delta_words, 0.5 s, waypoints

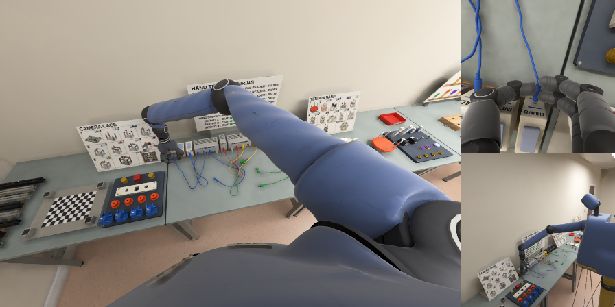R -376 836 589, 2 100 -9, -94 -1 -34, 2, tips 0 -14 158, 15 10 160, -15 11 160. Base. Head -12 52. Camera 876, 0 79 61, 100 0 0

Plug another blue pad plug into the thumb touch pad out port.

R left 1 away 4 close 2t500512492i500489493m500490495
